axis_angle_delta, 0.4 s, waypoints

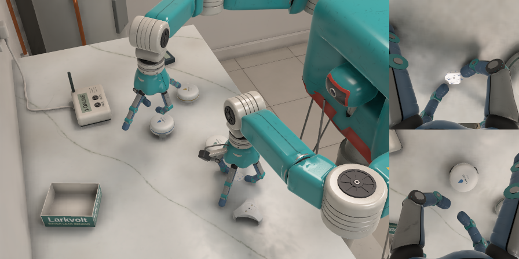R 563 -150 103, 2 -4 -100, -54 84 -5, 19, tips 0 -16 111, 96 0 109, 0 16 111, -96 0 109. L 414 43 -1, -1 0 -100, 67 -74 -1, 30, tips 0 22 111, 96 0 109, 0 -21 111, -95 0 109. Camera 741 640 811, -24 -67 -70, -94 34 0

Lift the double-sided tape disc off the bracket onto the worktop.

right position: 0.0 0.0 0.0; thumb: 0.0 0.0 0.0; index: 0.0 0.0 0.0; middle: 0.0 -0.1 -0.1; ring: 0.0 0.0 0.0
left position: 0.0 0.0 -0.2; rotation: 0.65 0.76 -0.06 0.1; gripper: 2.1; thumb: 0.0 -0.4 0.0; index: 0.0 0.0 0.0; middle: 0.0 0.5 0.0; ring: -0.1 0.0 -0.1
